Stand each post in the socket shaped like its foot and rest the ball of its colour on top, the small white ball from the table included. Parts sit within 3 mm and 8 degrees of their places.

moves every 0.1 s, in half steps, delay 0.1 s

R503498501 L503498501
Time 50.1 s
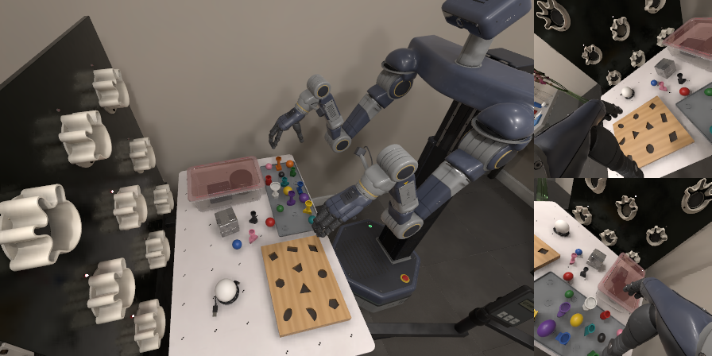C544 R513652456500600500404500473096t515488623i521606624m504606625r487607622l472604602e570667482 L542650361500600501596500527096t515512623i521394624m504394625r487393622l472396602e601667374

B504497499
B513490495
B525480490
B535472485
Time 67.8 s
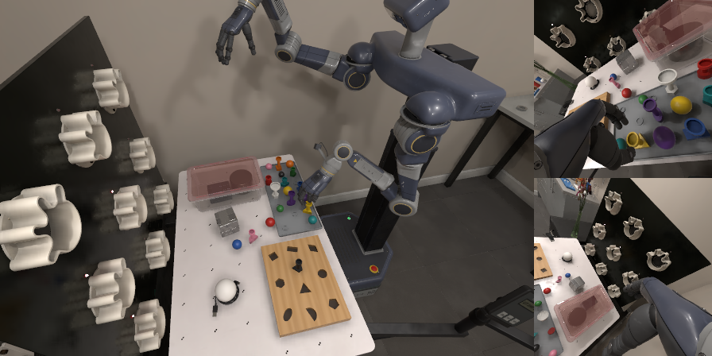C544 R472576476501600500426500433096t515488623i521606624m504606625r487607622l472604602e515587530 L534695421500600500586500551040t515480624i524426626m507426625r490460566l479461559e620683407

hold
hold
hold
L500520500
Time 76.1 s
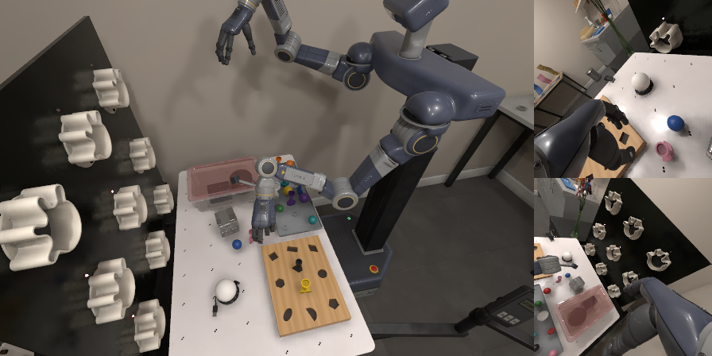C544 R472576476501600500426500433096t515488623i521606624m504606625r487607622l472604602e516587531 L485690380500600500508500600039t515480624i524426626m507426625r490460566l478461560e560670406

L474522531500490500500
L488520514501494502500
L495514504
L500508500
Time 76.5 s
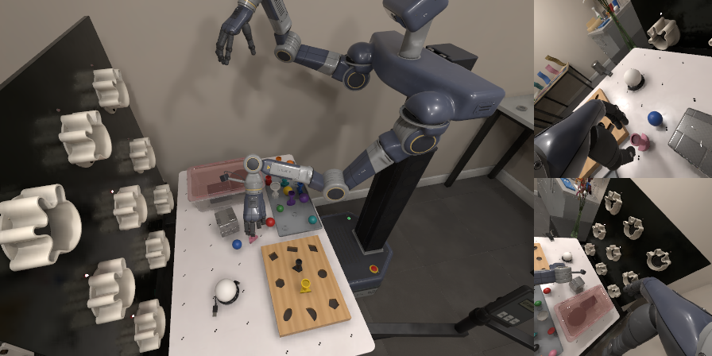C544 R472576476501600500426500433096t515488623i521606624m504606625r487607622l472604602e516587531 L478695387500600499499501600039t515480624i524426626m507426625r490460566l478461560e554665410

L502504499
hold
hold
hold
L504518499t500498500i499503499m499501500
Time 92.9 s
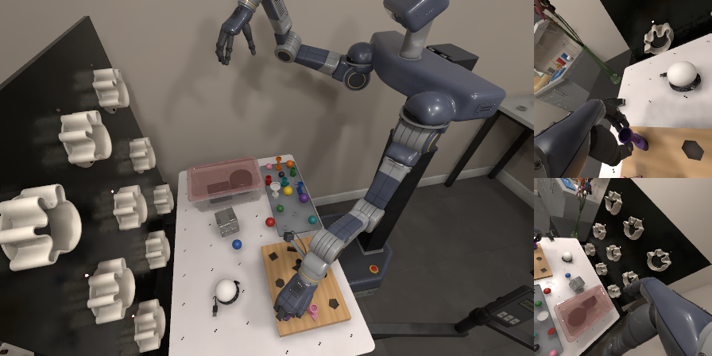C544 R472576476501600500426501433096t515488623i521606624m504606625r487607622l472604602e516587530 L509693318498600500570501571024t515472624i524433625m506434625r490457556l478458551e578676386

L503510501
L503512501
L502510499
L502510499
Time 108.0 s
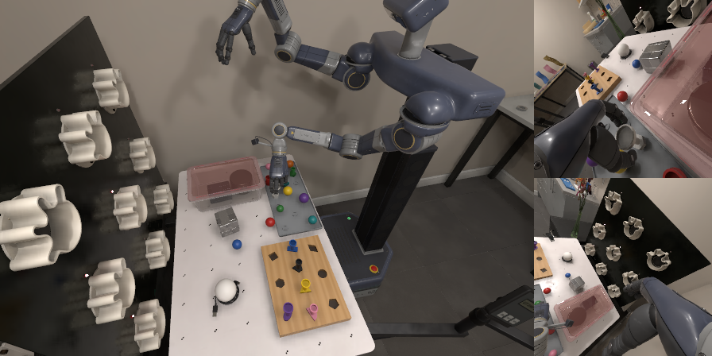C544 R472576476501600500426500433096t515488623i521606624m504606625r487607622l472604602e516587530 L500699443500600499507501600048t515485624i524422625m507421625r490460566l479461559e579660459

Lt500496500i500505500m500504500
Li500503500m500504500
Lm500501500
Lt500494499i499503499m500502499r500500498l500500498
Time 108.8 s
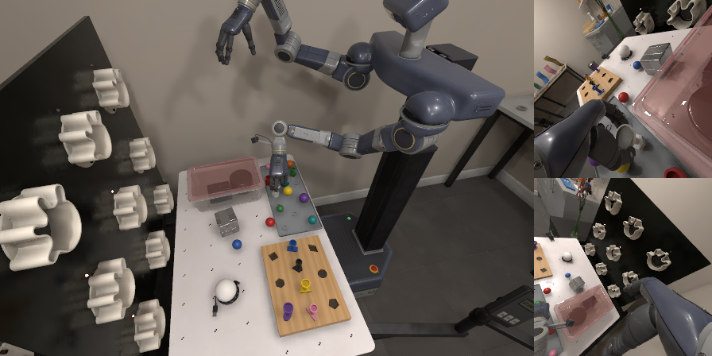C544 R472576476501600500426500433096t515488623i521606624m504606625r487607622l472604602e516587530 L500695443500600499507501600039t515480624i524428625m507426625r490460563l479461556e579660459

L505404482500506500500t500492499r500500497l500500498e491466526
L505406461500508500500r500500497l500500498e492464528
L506420437500510500500e489478512
L505438415500512500500t501492499i499504499m500504500r500499497l500499498e481496493
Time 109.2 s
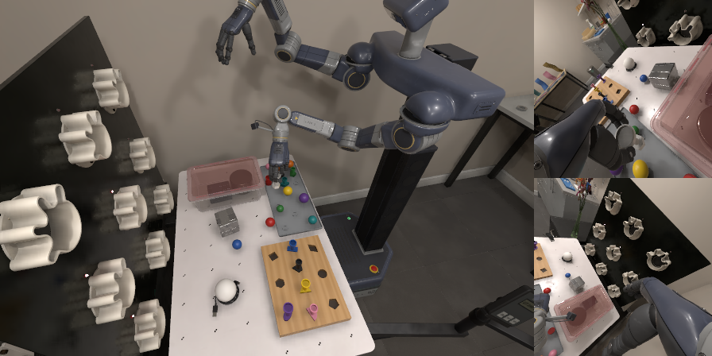C544 R472576476501600500426500433096t515488623i521606624m504606625r487607622l472604602e516587530 L500676437500600500512500599038t515480624i524428625m507426625r490460559l479460553e578654464

L503450403500512500500e476502484
L505464396500512500500e475506480
L507474393500514500500t501493499r499499499l500499499e474508477
L507484393498516501500t500494499i500503500r499498500e471508473
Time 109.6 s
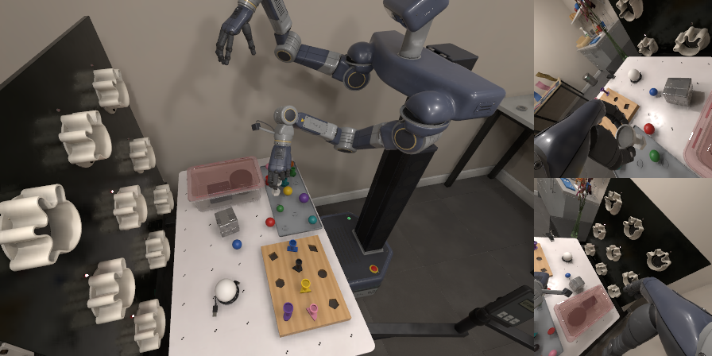C544 R472576476501600500426500433096t515488623i521606624m504606625r487607622l472604602e515587530 L501666416500600500522500598038t515480624i524428625m507426625r490459557l479459552e573654461

L505490394498516501500m500503499l500500501
L507494393501514502500
L509498393501514502500t500495499r500500501
L509504393498514501500t500496499i500502499m500502499r500501502l501500501
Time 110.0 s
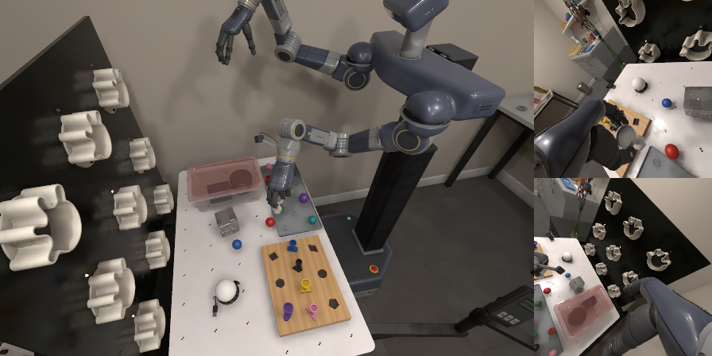C544 R472576476501600500426500433096t515488623i521606624m504606625r487607622l472604602e516587531 L501664393500600501533499595039t515480624i524428626m507426625r490457557l478459552e566655455

L509512393498514501500t500496500l501501502
L507518393500514500500t500495500
L505524396501514502500t500492499i499503500m500503500
L506532398499514503500t501491499i499504500r500499498l500499499
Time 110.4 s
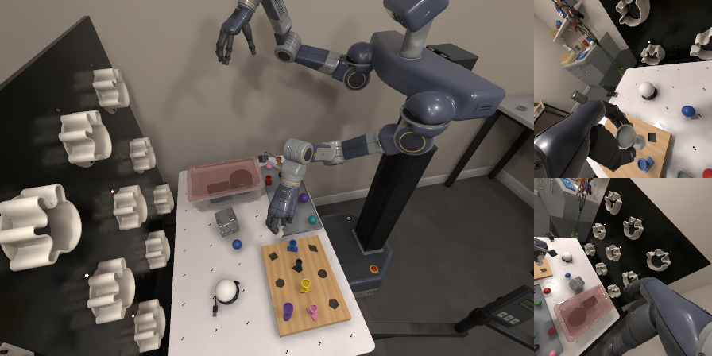C544 R472576476501600500426500433096t515488623i521606624m504606625r487607622l472604602e516587531 L502668369500600501543499590039t515481625i524428625m507426625r490458559l479460554e558656445

L507540400498514501500m499505499l500499498
L505552408500512500500t500493499m499504499r500499498
L504562419501512502500t500495499i500504499
L503566442499510503500t500496499i500503499m500503499r500501501l500500501
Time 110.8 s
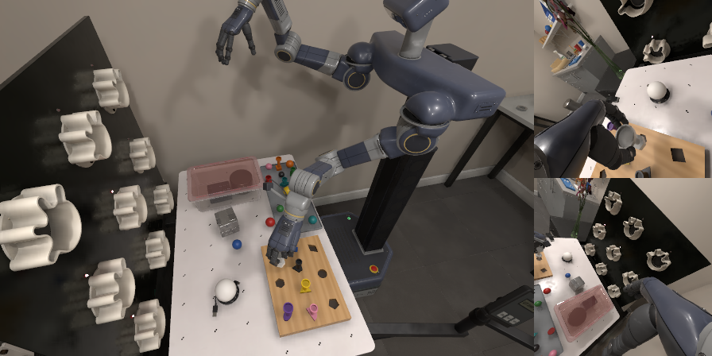C544 R472576476501600500426500433096t515488623i521606624m504606625r487607622l472604602e516587531 L503677348500600501551499586038t516480624i524428626m506426625r490457557l478459552e552659432

L503566468498506501500t500497500i500502500m501502500r500501502l500501502
L501554489500504500500i500501500r500501503l501501503
L500538500t500494499i500502499m500502499e511510503
L501520504t500495499i499502499
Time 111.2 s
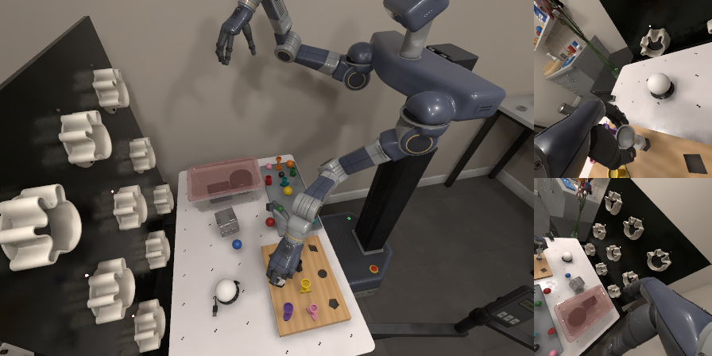C544 R472576476501600500426500433096t515488623i521606624m504606625r487607622l472604602e516587531 L503690342500600501555499583039t515481625i524428626m507426626r490459560l479460555e555663426

L501508502t500496499m500502499
L502504499t500494499
Lt500491499i500504500m500504500r500500499l500500499
Lt500490499r500499498l500499498
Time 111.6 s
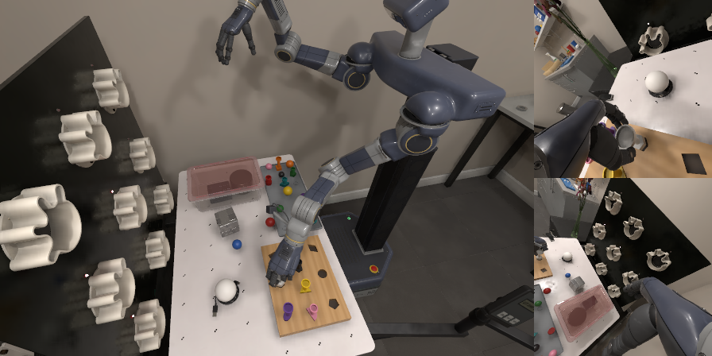C544 R472576476501600500426500433096t515488623i521606624m504606625r487607622l472604602e516587531 L503693342500600501555499583039t515481624i523428625m506426625r490459561l479460555e556664427

L503498501i500505500m500505499r500499497
Lt500493499m500504499l500499498
Lt500495499i499503499
Lt500497499i499502499m500503499r500500501l500500501
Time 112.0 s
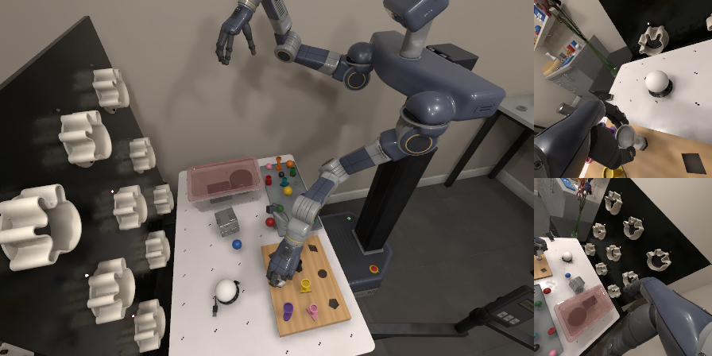C544 R472576476501600500426500433096t515488623i521606624m504606625r487607622l472604602e516587531 L503693342500600501555499583038t515480625i524428626m506426626r490458558l478459553e556664427

L503500501498502501500m500502499r500501502l501501502
L504502505496506501500t500497500i500501500r500501503l501501503
L503506503t501494499i500502500m500502499
L503508501498502501500t501491499i500503500m500504499r499500500l500501500
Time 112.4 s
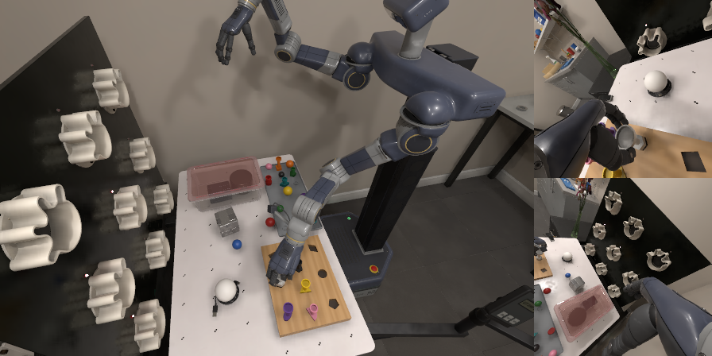C544 R472576476501600500426500433096t515488623i521606624m504606625r487607622l472604602e516587531 L503693343500600499558501582039t515481624i524428625m506426625r490459560l479460555e557665427

L503510501i500504499r500499498l500499498
L503512501
L502498499t500494499r500499498
Li499503500m500503499
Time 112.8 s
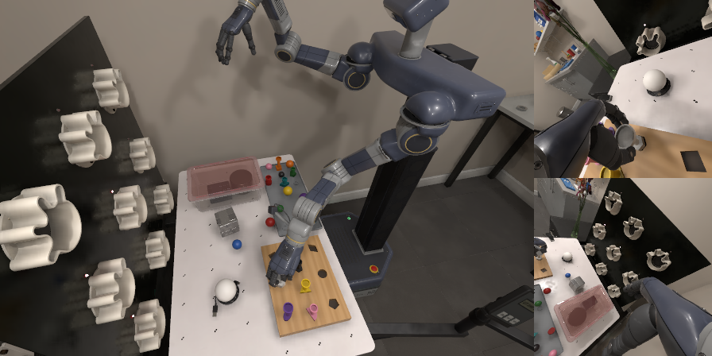C544 R472576476501600500426500433096t515488623i521606624m504606625r487607622l472604602e516587531 L503695343499600498558502582038t516480624i524428625m506426625r490458559l479459553e559666427

hold
hold
hold
hold
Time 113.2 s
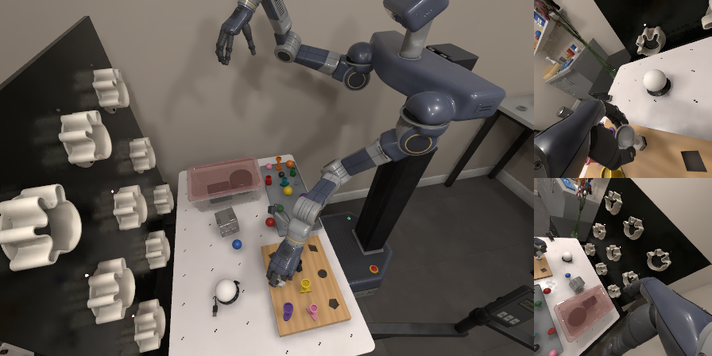C544 R472576476501600500426500433096t515488623i521606624m504606625r487607622l472604602e515587531 L503694342500600498558502582038t516480624i524428626m506426625r490458558l479459553e559666427

Lr500501501
L503492501t500495499
L503488501l500501501
L502490499m500503500
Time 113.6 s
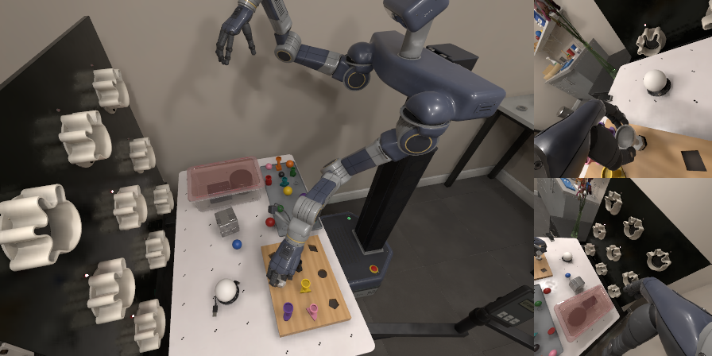C544 R472576476501600500426500433096t515488623i521606624m504606625r487607622l472604602e516587531 L503693343499600498558502582039t516481624i524428626m506426625r490458559l479459553e558666427

Lt500493499
hold
Lt500494499m500503499
L503498501i500502499
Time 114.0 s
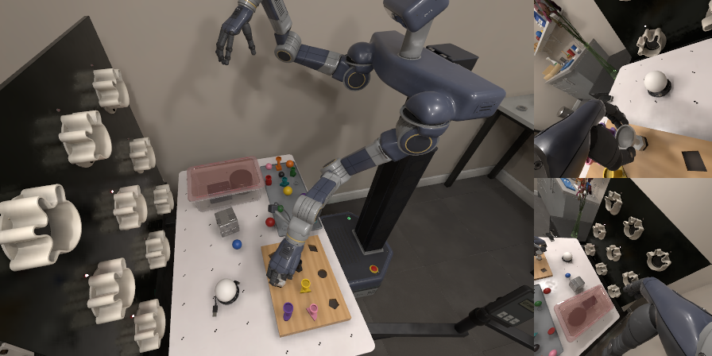C544 R472576476501600500426500433096t515488623i521606624m504606625r487607622l472604602e516587531 L503693342499600498558502582038t515481624i524428626m506426625r490459559l478460554e558666427

Lt500495499
Lt500495500r500500501
Lt500493499i500503500
L502500499501500502500t500490499i500504500m500504499r500499499l501499499
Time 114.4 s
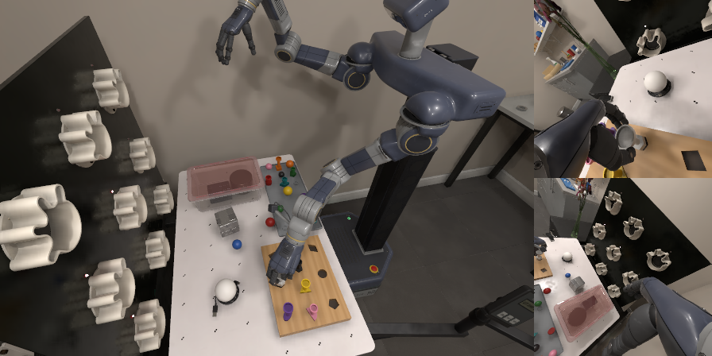C544 R472576476501600500426500433096t515488623i521606624m504606625r487607622l472604602e516587531 L503693343499600498558502582039t515481624i524428625m506427625r490459560l478460554e558666427

L502502499502502506500r500499498l501499498
L502504499502502508500t500492499r500499497l500499498
L502506499t500494499i499503499m500503499r500500499
L502510499t500496499i499502499r500500501l500500501
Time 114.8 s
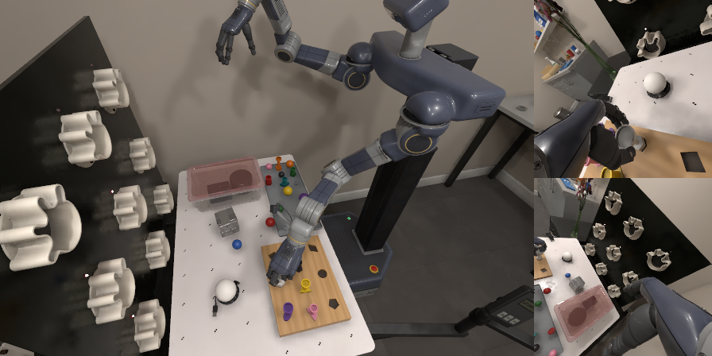C544 R472576476501600500426500433096t515488623i521606624m504606625r487607622l472604602e516587531 L503693343496600500558503581038t515480624i524428626m506426625r490458558l478459552e559666427

L503512501t500497500i499501500m500502500r500501502l501501502
L503512501i500501500r500501503l501501503
L502510499t501493499i500503500m500503499
L502510499t501494499i500502500r499500500l500500501
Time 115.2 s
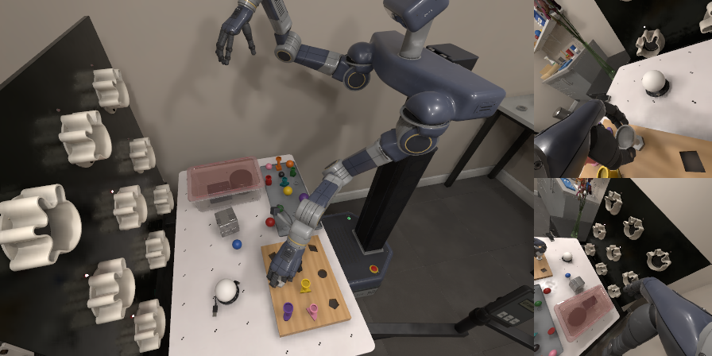C544 R472576476501600500426500433096t515488623i521606624m504606625r487607622l472604602e516587531 L503696343496600500559503581039t515481625i524428626m506426625r490459560l479460555e560667427

L502506499t500496499m500502499
Lr500500501
Lt500497500
Lt500495499
L503500501
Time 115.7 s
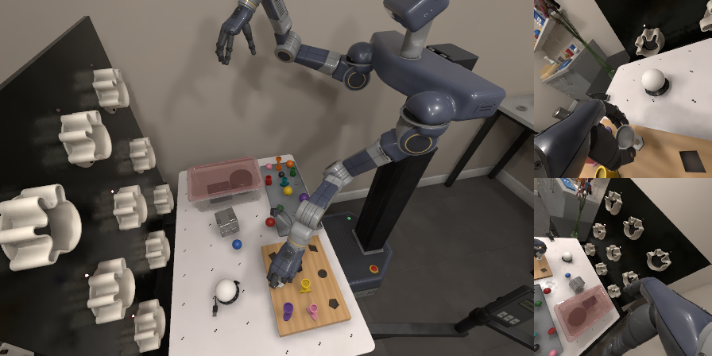C544 R472576476501600500426500433096t515488623i521606624m504606625r487607622l472604602e516587531 L503697342496600500558503581039t515481624i524428626m506426625r490459561l478460555e561668427

L503502501t500498500i500501500m500501500
Lt500501500i500499500m500499500
Lt500502500i500498500m500498500
L502498499t500503500i500497500m500497500
L502490499t500504500i500496500m500496500
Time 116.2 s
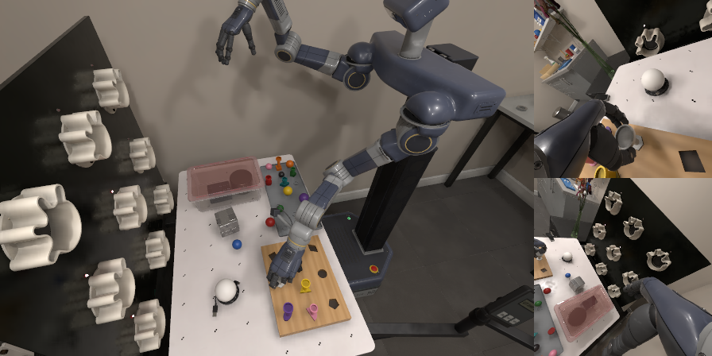C544 R472576476501600500426500433096t515488623i521606624m504606625r487607622l472604602e516587531 L503697343496600500559503581041t515482624i524427626m506425625r490459562l479460555e561668427

L503480501t500505500i500492500m500495500r500500501l500500501
L503468518t500504500r500500502l500500502
L504456541
L506456567499498498500m500499500r500500502l500500502e511494543
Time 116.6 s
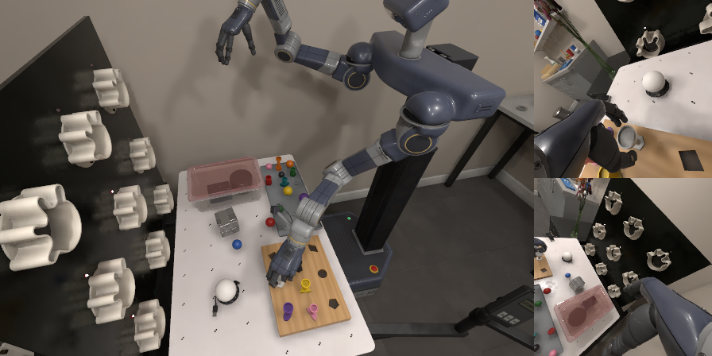C544 R472576476501600500426501433096t515488623i521606624m504606625r487607622l472604602e516587531 L503694344496600500558503581053t515487624i524419626m507420625r490459562l478460556e560667428

L508464592r500500502
L509474604502498499500i500500499
L510482606502496499500r500501501l500501501
L510488606501496497500r500501501
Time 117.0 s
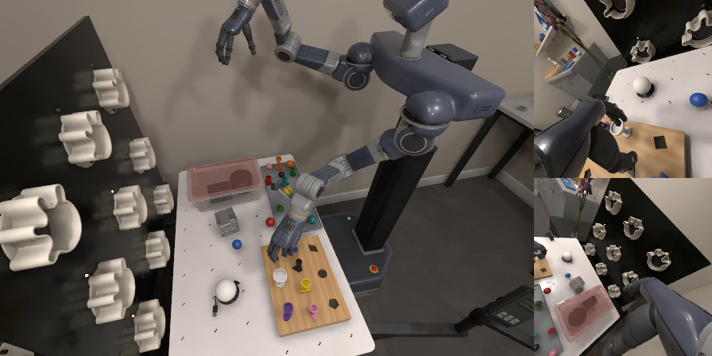C544 R472576476501600500426501433096t515488623i521606624m504606625r487607622l472604602e516587530 L504686362496600499557503582055t515488624i524418626m507419625r490459565l478460558e567668438

L510490606l501501501e552500545
L508492606501498497500
L507494609501496497500
L507498609501496497500
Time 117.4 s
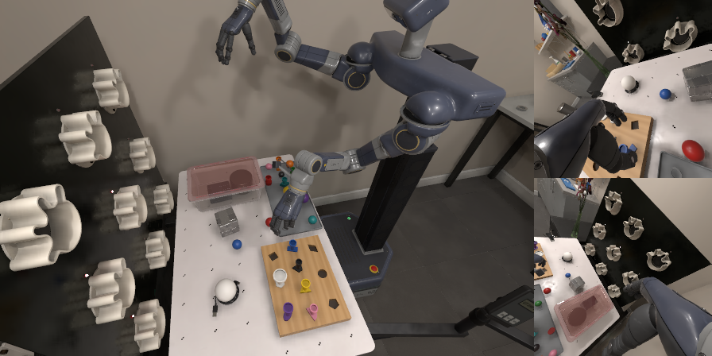C544 R472576476501600500426501433096t515488623i521606624m504606625r487607622l472604602e516587530 L506683385497600500556502583055t515488624i524418625m507419625r490460566l479461559e579669447

L508500608
L508500606501498497500
L510502606501496497500e532488530
L508504606502496499500e530484530
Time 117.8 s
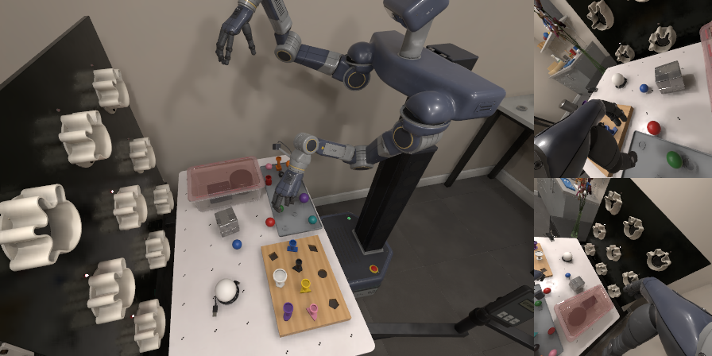C544 R472576476501600500426500433096t515488623i521606624m504606625r487607622l472604602e515587531 L508683409498600500553501585055t515488624i524418625m507419625r490460566l479461559e589669452

L510506606
L507510605501498497500
L507514603501496497500
L507520603
